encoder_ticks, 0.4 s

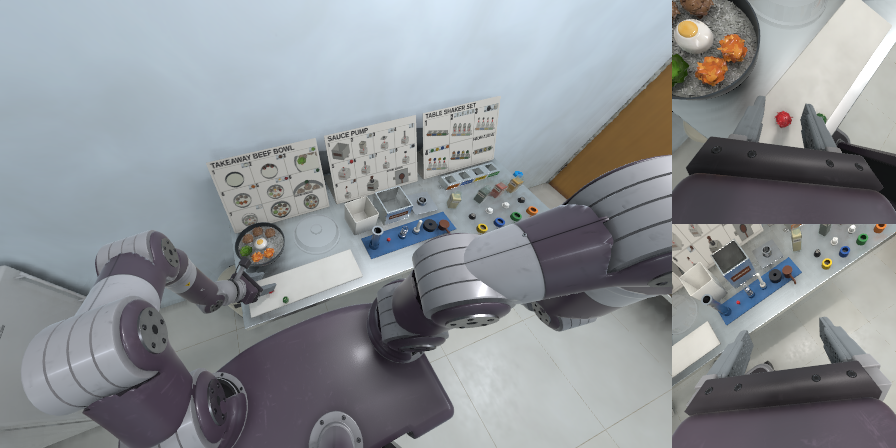R joints 111 7 26 130 78 42 25, 102 -491 301, 58 -32 -75, -48 -88 1, 94. L joints 2 30 71 79 116 39 0, 388 74 73, 29 -56 -77, -89 -47 0, 51. Torso joints 880. Base. Camera 6 -28 884, 52 -22 -83, -38 -92 0
3312,2124,2343,3528,2939,2531,2337,94,2075,2389,2855,2951,3363,2496,2045,51,880,0,0,2048

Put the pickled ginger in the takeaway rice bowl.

3312,2124,2344,3528,2940,2531,2336,94,2075,2421,2866,2921,3375,2500,2028,51,880,0,0,2048
